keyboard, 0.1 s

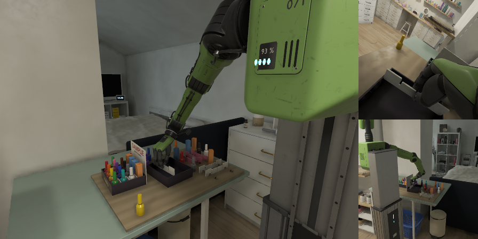R -78 414 851, -2 99 -12, -72 -10 -69, 0, tips 15 39 124, 23 54 125, 6 53 125, -10 42 59. Base. Camera 1310, 0 22 98, 100 0 0

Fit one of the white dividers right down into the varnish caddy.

-
